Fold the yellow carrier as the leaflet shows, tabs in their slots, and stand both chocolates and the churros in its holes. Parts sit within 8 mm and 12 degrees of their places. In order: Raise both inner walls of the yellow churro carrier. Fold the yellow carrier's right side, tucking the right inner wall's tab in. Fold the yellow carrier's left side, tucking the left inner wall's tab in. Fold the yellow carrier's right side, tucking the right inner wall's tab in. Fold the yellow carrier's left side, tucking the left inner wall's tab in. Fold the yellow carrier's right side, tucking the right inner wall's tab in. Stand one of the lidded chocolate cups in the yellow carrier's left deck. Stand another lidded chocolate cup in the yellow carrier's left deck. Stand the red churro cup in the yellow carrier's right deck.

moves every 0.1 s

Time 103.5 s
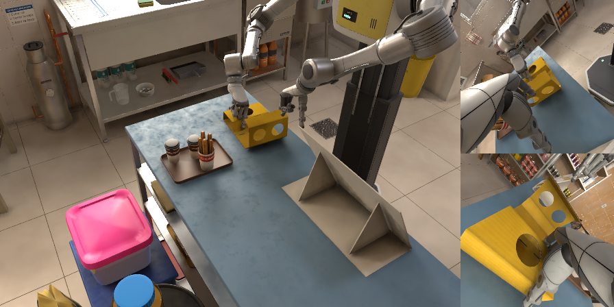C541 R504754602478597486542497409077t508487632i517614634m507548580r489543571e532690711 L553711545497597478551482416071t509510633i516393636m507453581r489457571e622606492

Rm500499500
Rt501504501i500498500
Ri500498501
R501500500t500508502i500488503
R500500501t500520504i501473505m500500497r500501498
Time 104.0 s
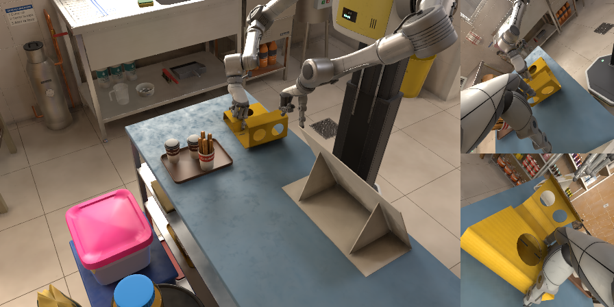C541 R504754602478597487542497409071t509491633i516611634m507547580r489543571e532690711 L553711545497597478551482416071t509510633i516393636m507453581r489457571e623606492

R500500503t500534504i501460503m500500496r500500497
Rt501539502i502458501r500500497
Rt500539502m500500497r500500497
Rt500537502m500500497r500500497
Rt500536502i502466501m500500497r500500497
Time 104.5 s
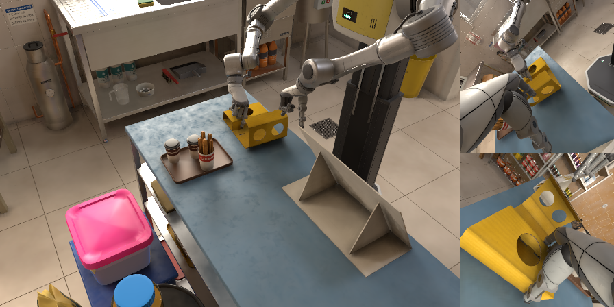C541 R504754602478596486542497409063t510496634i517602636m507547575r489544566e532690711 L553711545497597478551483416071t509510633i516393636m507453581r489457571e623606492

Rt499536502m500500497r500501497
Rt499527503i500475502r500500498
Rt500509501i500491501m500500501r500500501
Rt500504501i500496501m500500507r500499507
Rt500520502i500481501m500500504r500500505
Rt501534501i501466500m500501500r500501500
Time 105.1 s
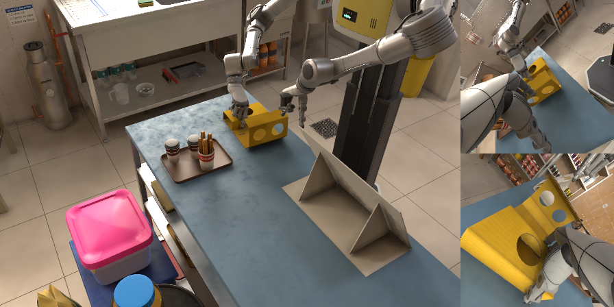C541 R504754602478596486542497409065t509494634i517605635m507546576r489543568e532690711 L553711545497597478551483416071t509510633i516393636m507453581r489457571e622606492

Rt501540501i502461499m500500497r500500497
Rt501538500m500500497r500500497
Rt501538500m500500497r500500497
R501501500501499500500t501538500m500500497r500501497
Rt501537500m500500497r500501497
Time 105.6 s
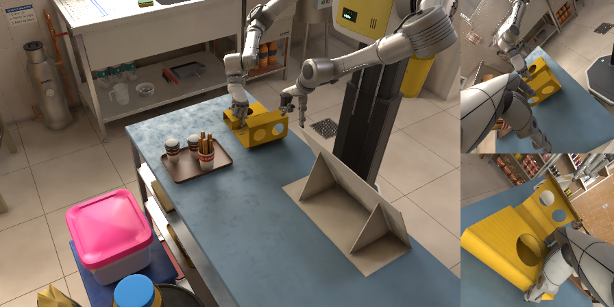C541 R504754602478596486542497409060t510497634i517598636m507548574r489544564e532690711 L553711545497597478551482416071t509510633i516393636m507453581r489457571e622606492

Rt501538500m500500497r500501497
R501502501t501538500m500500497
R501503501503501502500t501538500m500500497r500501498
R501505501506501503500t500538500m500500497r500501499
R501507502507502503500t500537500
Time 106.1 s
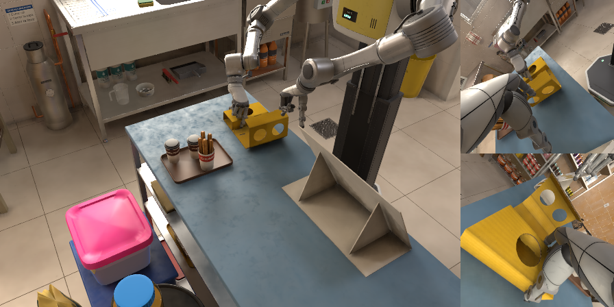C541 R504754602476596488542499409060t510497634i517598636m507549571r489546560e532691711 L553711545497597478551482416071t509510633i516393636m507453581r489457571e622606492

R501509502508502503500t500537500m500500497
R501511503508502502500t500537500
R500513503507501502500t501537500
Rt501538500
Rt501538500
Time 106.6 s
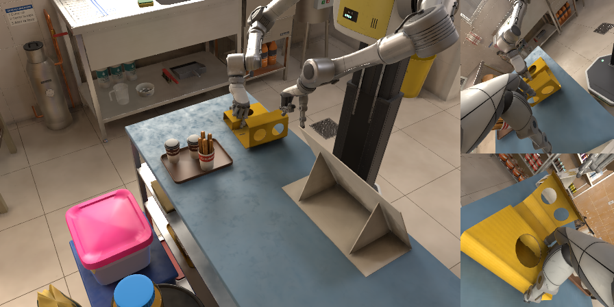C541 R504754602474596491541503409060t510496634i517597636m508549570r489546560e533691709 L553711545497597478552483416071t509510633i516393636m507453581r489457571e622606492

Rt501538500
R499513505507501501500t501538500
Rt501538500
Rt501538500
R499513505505501501500t501538500
R498514507503500500500t501538500
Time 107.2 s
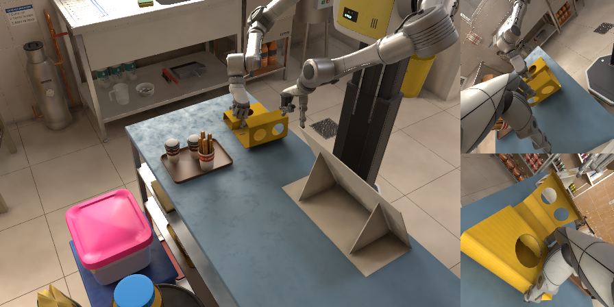C541 R504754602474596491541503409060t510496634i517597636m508549570r489546560e532691709 L553711545497597478552483416071t509510633i516393636m507453581r489457571e622606492

R497514509502500499500t501538500
R497514508502500500500t501538500
R498514507503500500500t501537500
Rt501537500
Rt501537500
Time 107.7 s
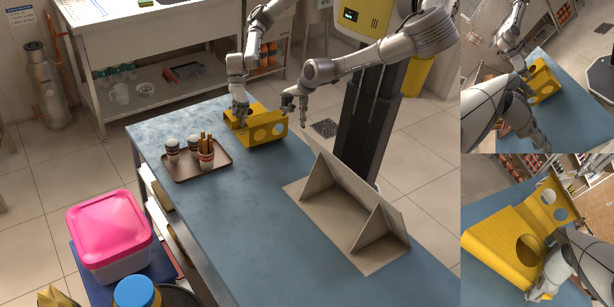C541 R504754602475596490541501409060t510498634i517598636m508549570r489546560e532690710 L554711545497597478552483416071t509510633i516393636m507453581r489457571e622606492

Rt501537500
Rt501537500
R499513505502500500500t501537500
R499509504500499499500t501537500
R500504502498499498500t501537500
R500503501498499498500t501537500
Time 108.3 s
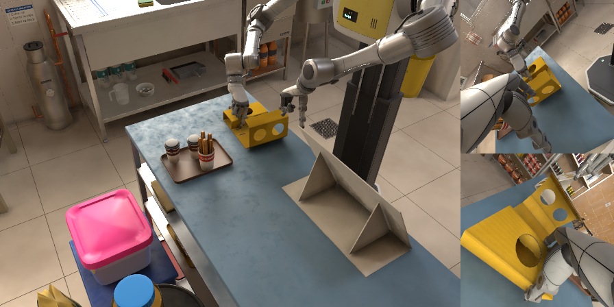C541 R504754603476596488542499409058t510498634i517596636m507549568r489546560e532690711 L553711545497597478551483416071t509510633i516393636m507453581r489457571e622606492

Rt501537500
R501503500499499499500t501537501
Rt501537501
Rt501537501
Rt501537501i501470499
Rt500523502i501482500
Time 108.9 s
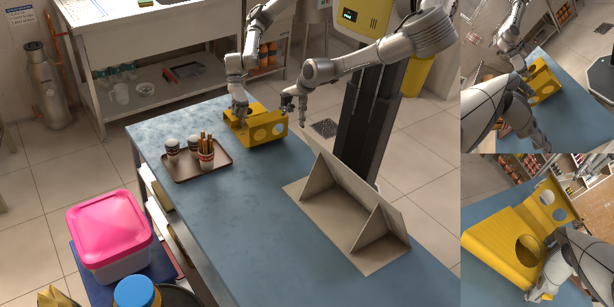C541 R504754603477596488542499409059t510497634i517595636m507549568r489546560e532690711 L553711545497597478551483416071t509510633i516393636m507453581r489457571e622606492

Rt500510502i500493501
Rt500500501i500500501
Rt500500501i500500501
Rt500502500i500498500
Ri500497500
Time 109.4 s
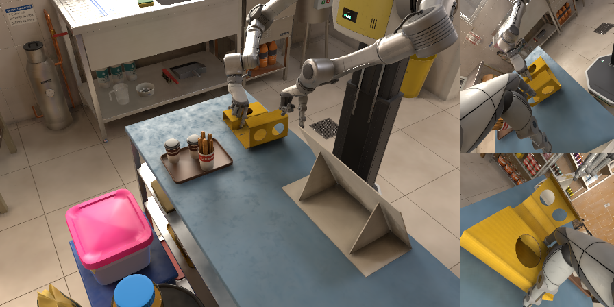C541 R504754603477597488542498409068t509490633i517600636m507549568r489546560e532690711 L553711545497597478551483416071t509510633i516393636m507453581r489457571e622606492

Rt500503501i500499500
Rt500501501i500507500m500499503r500499503
Rt500501501i500509500m500498506r500499506
Rt500501501i500508499m499499511r500499506
Ri500506498m499500510r500499506
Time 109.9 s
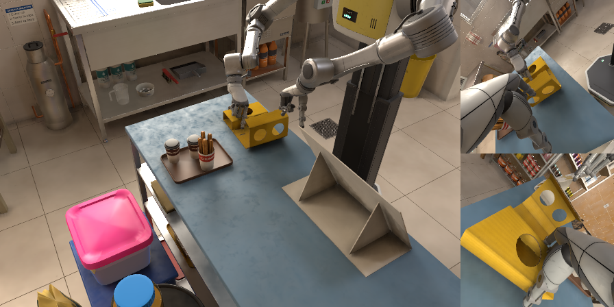C541 R504754603477596487542498410075t508488632i517612634m507547574r489545566e532689711 L553711545497597478551482416071t509510633i516393636m507453581r489457571e622606492

R501503501m499501510r500499505
R501505501t501506502m500501507r500499504
R501507502
R501508502501500500500t501506502i500499500
R500510503t501506502i499498500
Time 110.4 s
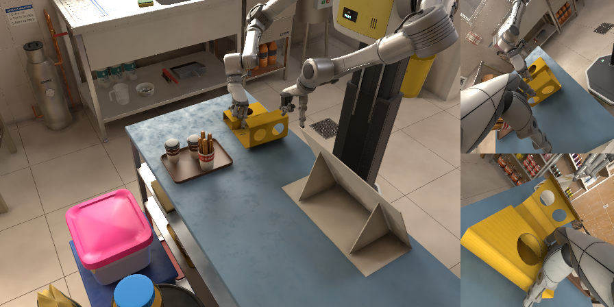C541 R504754603477596486543498410077t508488632i517616633m507547582r489544571e532689711 L553711545497597478552483416071t509510633i516393636m507453581r489457571e622606492

R500512503502500500500t501507502i499497501m500501503
R500514504i499496501
R500514504i500495502m499501502
hold
Ri500494502
Ri500494502
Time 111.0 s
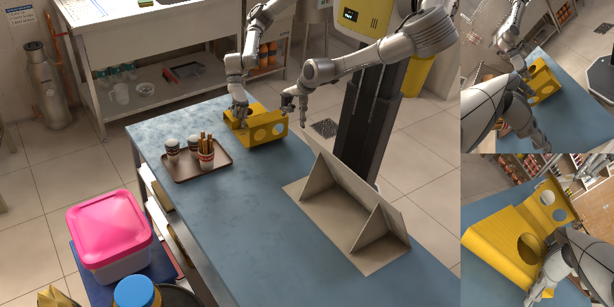C541 R503754603476596486543498410078t508487631i516615633m506548581r489544571e532689711 L553711545497597478552483416071t509510633i516393636m507453581r489457571e622606492

Ri500493502m500500502
Rt501508503m500500501
Rt501512504i500487504m500499500
R501510502502500499500t500523505i500475505m500500497r500500498
R501506501501500499500t501535504i501462504m500500497r500500497
Rt501540503i502457502m500500497r500500497
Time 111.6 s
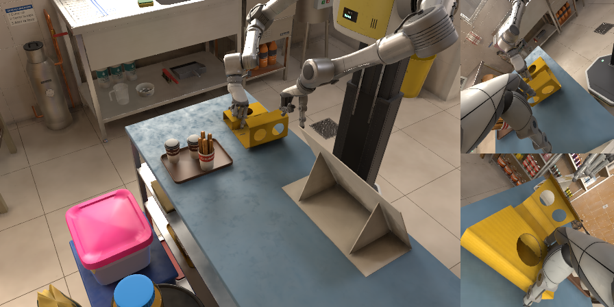C541 R504754602477596486543497410068t509492634i516607636m507548578r489544569e532689711 L553711545497597478551483416071t509510633i516393636m507453581r489457571e622606492

R501505502t501539503m500500497r500500497
R501504501t501538502m500500497r500500497
R502502500t500537503m500500497r500500497
R502501500t500537503i501468501m500500497r500500497
Rt500536503m500500497r500501497
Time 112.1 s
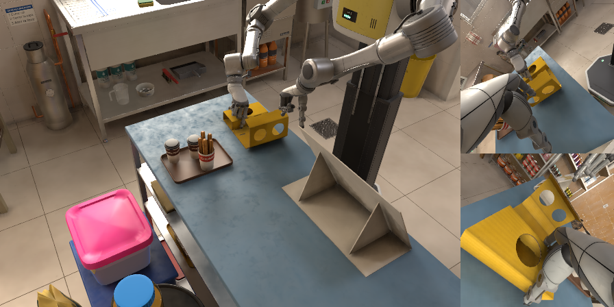C541 R504754602477596486542497409065t509493634i517601636m507549575r489544565e532690711 L553711545497597478551483416071t509510633i516393636m507453581r489457571e622606492

R501500501t501538503i501469501m500500497r500501497
Rt501538503i501467501m500500497
Rt500538503m500500497r500501498
Rt500538503m500500497
Rt501538503m500500497r500501499
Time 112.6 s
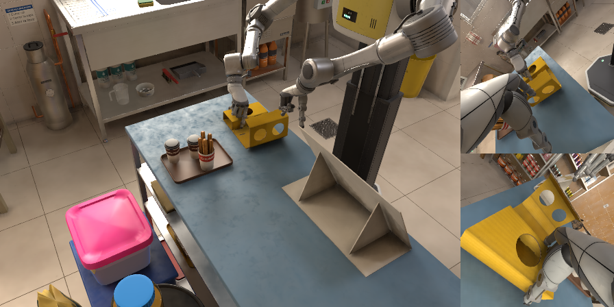C541 R504754602477596487542497409066t509493634i517603636m507549570r489545561e532689711 L553711545497597478551482416071t509510633i516393636m507453581r489457571e623606492

R501500502502500501500t501538503m500500497r500501499
R501500503503501501500t501538503
R501499502503501501500t501538503
R501499501t501538502
R500499501t501538502
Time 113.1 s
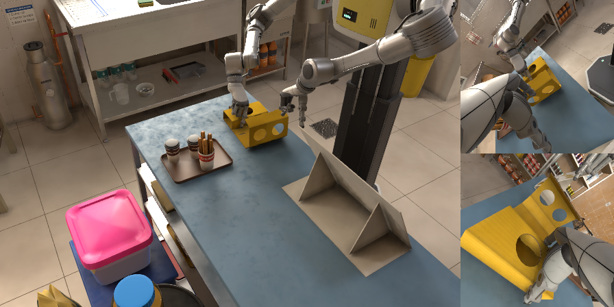C541 R504753603477597489542499409065t509495634i516603636m507549568r489546560e532689711 L553711545497597478551483416071t509510633i516393636m507453581r489457571e623606492

Rt501537502
Rt500536502i501465501
Rt500536502
Rt500527503i501474502
R501502500500499500500t500509502i500491502
R501504500498499500500t500501500i500500501
Rt500501500
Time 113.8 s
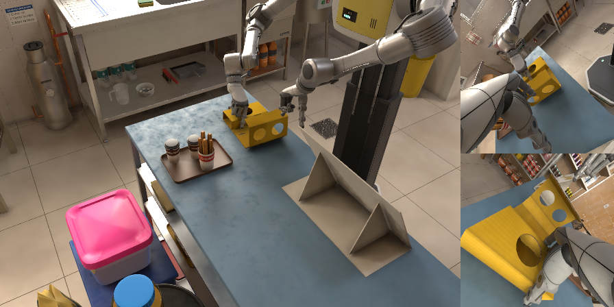C541 R504754603477596486543497410071t509491633i516609635m507549568r489546560e532689712 L553711545497597478551482416071t509510633i516393636m507453581r489457571e623606492

R501502500500500500500t500502501i500497501
hold
Rt500503501i501498501
Rt501503501i501503499m500498510r500498507
Rt501504501i501503499m500498512
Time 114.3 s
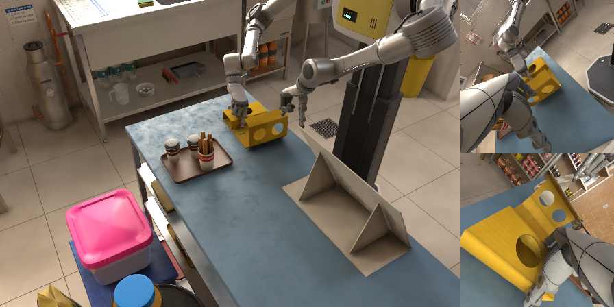C541 R504754603478596486543497410076t508487632i516610635m507548570r489546561e531689712 L553711545497597478551482416071t509510633i516393636m507453581r489457571e622606492

Rt501504501i501503499m500499512r500499506
Rt501504501m500501508r500499506
Rt500503501m499502508
hold
Rt500502501
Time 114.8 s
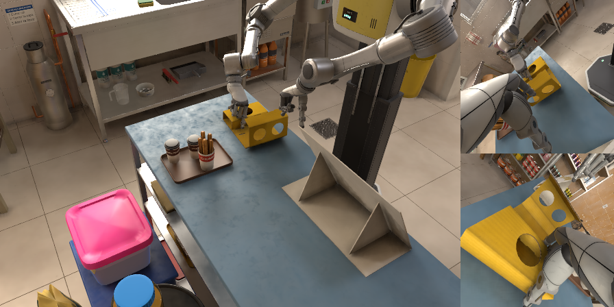C541 R503754603478596486542497410073t509490633i517613634m506546582r489543571e531689712 L553711545497597478551482416071t509510633i516393636m507453581r489457571e622606492

hold
Rm500502504
Ri500499501
Rm500502503
R501501501t501504501i500498501
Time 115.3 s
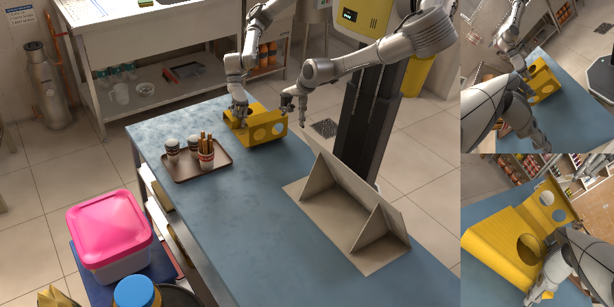C541 R504754603477596486543497410074t509490633i517613634m506548582r489543571e532689712 L553711545497597478551483416071t509510633i516393636m507453581r489457571e622606492

R501500501m500501502
R501497501
R501494500i499497501m501501501
R501494500t500500499
Rt500499499m500499498
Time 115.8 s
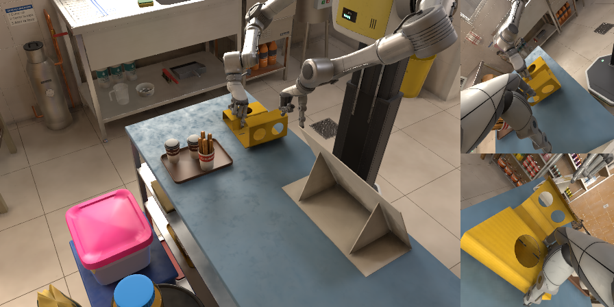C541 R503752603478597487543497410072t509492633i516612634m507549584r489543571e531688712 L553711545497597478551482416071t509510633i516393636m507453581r489457571e623606492

Ri500498501m500498497
Rt500498500
Rm500499498
hold
Rm499500499
hold
Ri501500500m500500499
hold
Ri500501500
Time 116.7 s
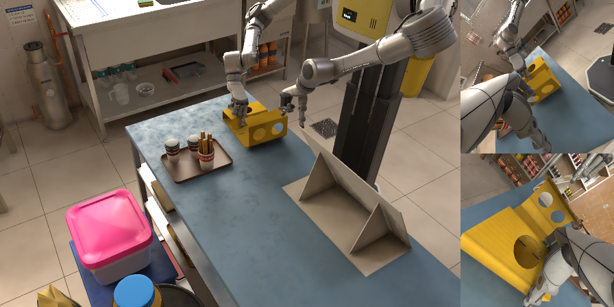C541 R503752603478597487543497410073t509490633i517611635m507547580r489543571e531688712 L553711545497597478551482416071t509510633i516393636m507453581r489457571e623606492

hold
hold
R501504500t500501500
R501508500500499500500
R501508500t500502500
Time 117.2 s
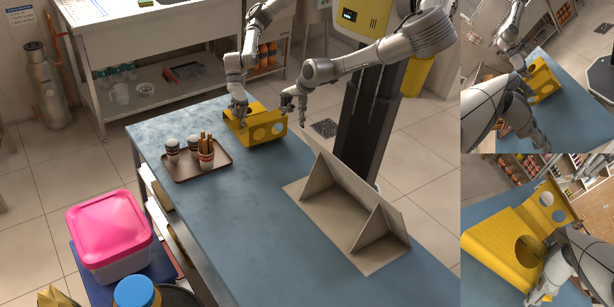C541 R503754603478597486543497410074t509489632i516612634m507547580r489543571e531689712 L553711545497597478551482416071t509510633i516393636m507453581r489457571e623606492

Rt501504501m500500501
Rt501505501
Rt501513504i500494502
Rt501525504i500479505m500500498r500500498
Rt502539502i501465504m500500497r500500497
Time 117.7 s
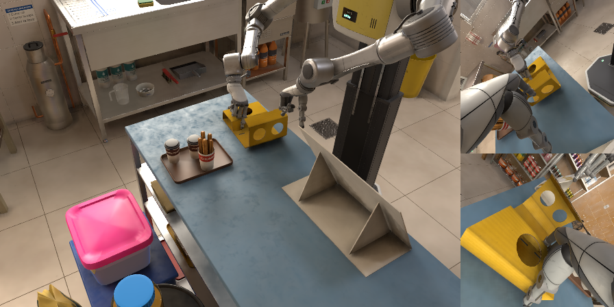C541 R503754603477596486543497410069t509493634i516610635m507547579r489543570e531689712 L553711545497597478551482416071t509510633i516393636m507453581r489457571e622606492

Rt502544500i501460503m500500496r500500497
Rt501540500m500500497r500500497
Rt501539499m500500497r500500497
Rt501539500m500500497r500500497
Rt501540500m500500497r500500497
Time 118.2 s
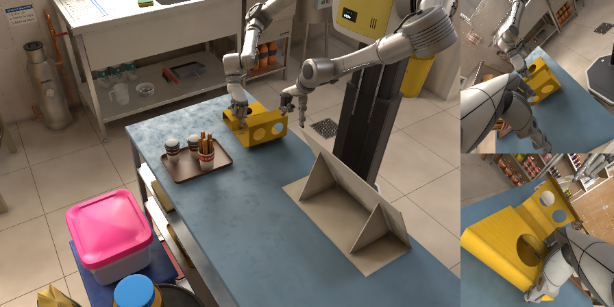C541 R503754603478596485543496410064t510496633i516605636m507548575r489543565e531689712 L553711545497597478551482416071t509510633i516393636m507453581r489457571e622606492

Rt501539500m500500497r500501497
Rt500530501i501474503r500500498
Rt500510502i500491502m500499500r500500501
Rt500507501i500496501m500498506r500499508
Rt501522502i500480503m500499503r500500506
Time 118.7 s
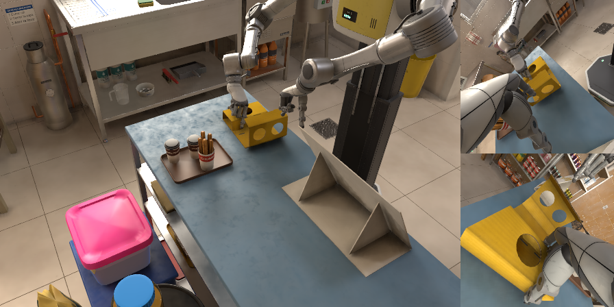C541 R503754603478596486543496410066t510495633i516608636m507546577r489543568e531689712 L553711545497597478551482416071t509510633i516393636m507453581r489457571e622606492

Rt502538500i501465502m500500499r500501500
Rt503542499i502459501m500500497r500500497
Rt502542498m500500497r500500497
Rt502541498i502463500m500500497r500500497
Rt502541498m500500497
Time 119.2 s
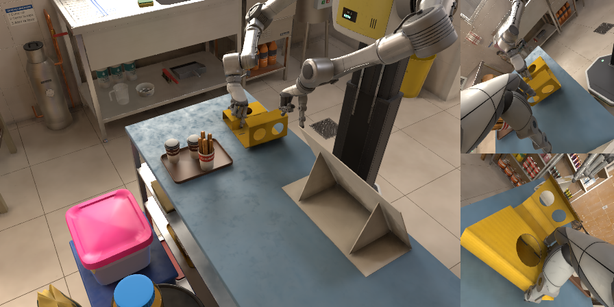C541 R503754603478596485543496410061t510497633i517603636m507548574r489544565e531688712 L553711545497597478551482416071t509510633i516393636m507453581r489457571e622606492

Rt502541498m500500497r500501497
Rt502540498m500500497r500501497
Rt502540498m500500497
Rt501531500i500474501
Rt500510501i500491501m500499500r500500501
Rt500508501i499498500m500498507r500499510
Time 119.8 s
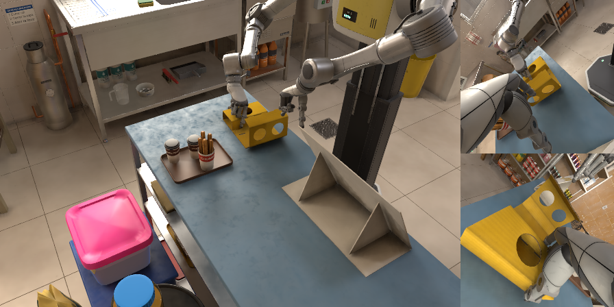C541 R503754603478596485543496410062t510497633i517604636m507548573r489545562e531688712 L553711545497597478551482416071t509510633i516393636m507453581r489457571e622606492

Rt501523501i500482502m500498505r500499507
Rt502537499i501466500m499500500r500500502
Rt503541497i502460499m500500497r500500497
Rt502541497m500500497r500500497
Rt502540497i501465499m500500497r500500497
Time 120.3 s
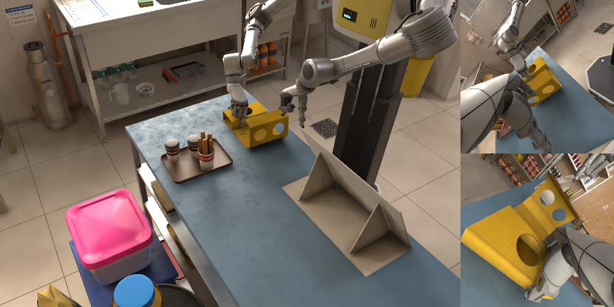C541 R503754603478596486543497410058t510500633i517601636m507547575r489544565e531689712 L553711545497597478551482416071t509510633i516393636m507453581r489457571e622606492

R502501500t502539497r500501497
Rt502539497m500500497r500501497
Rt502539497i501464499m500500497r500501497
Rt502539497m500500497
R502503500503500501500t502539497m500500497r499501498
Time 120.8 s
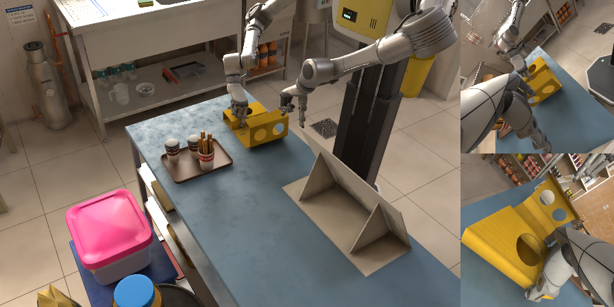C541 R503754603477596486543497410058t510500633i517601636m507548572r489545561e531689712 L553711545497597478551482416071t509510633i516393636m507453581r489457571e622606492

R502504500506501502500t502539497m500500497
R502506501505501502500t502539497m500500497r500501499
R501508502t502539497m500500497
R500511503t502539497m500500497
R500513504t502540497
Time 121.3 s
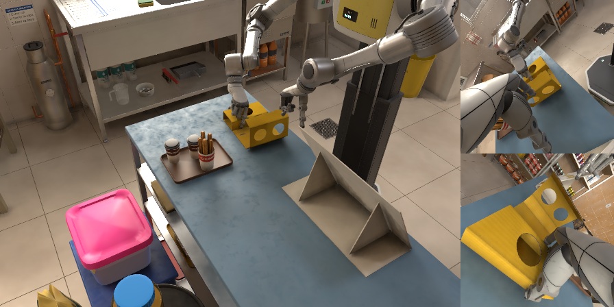C541 R503755603476596488543499410059t510500633i517601636m507550571r489546560e531689711 L553711545497597478552483416071t509510633i516393636m507453581r489457571e622606492

Rt502540497
Rt502540497
Rt502540497
Rt502540497
Rt502540497
Rt502540497
Rt502530500i501473501m500500498
Rt500510501i500491501m500500499
Rt500499500i500500501m500499500
Ri500500501m500499500
Ri500499500
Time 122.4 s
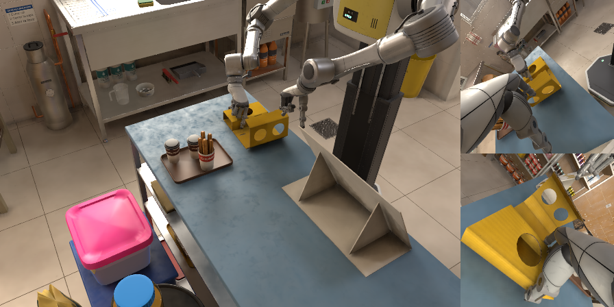C541 R504755603475596488543500410064t510497633i517606636m508549571r489546560e531689711 L553711545497597478552483416071t509510633i516393636m507453581r489457571e622606492

Rt500501500i500497500
Rt500498500i501499501m500501500
Rt499493500i500505500m499500502r500499503
Rt498490499i500506499m499498505r500499506
R499513504i500502499m499499506r500499506
Rt500498499m499499510r500499506
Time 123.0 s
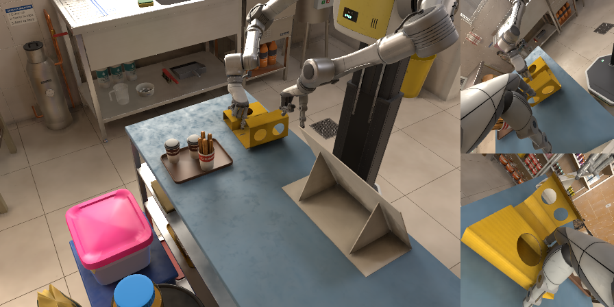C541 R503755603475596488543500410077t508487632i517614634m507547573r489545565e531689711 L553711545497597478552483416071t509510633i516393636m507453581r489457571e622606492

Rt500501500m499501510r500499505
Rt500502501m499501510r500499504
Rt500502501
Rt500502501r500499501
Ri499497501m499504506
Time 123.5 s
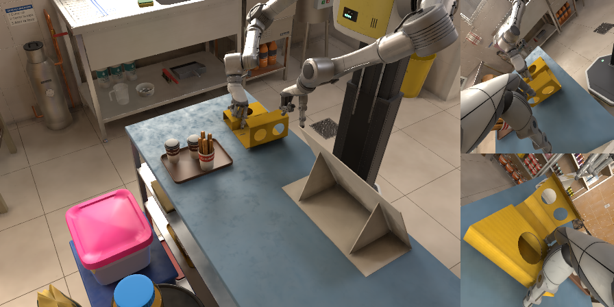C541 R503755604475596487543499409074t509489633i517615633m507544579r489544571e531689712 L553711546497597478551482416071t509510633i516393636m507453581r489457571e622606492

Ri499495501r500500501
Ri499493502m499505506
R502509499502499499500i500493502
R503505497500499498500i500492502m499505506
R503502497i500491502m499506506
R503499498i500492502
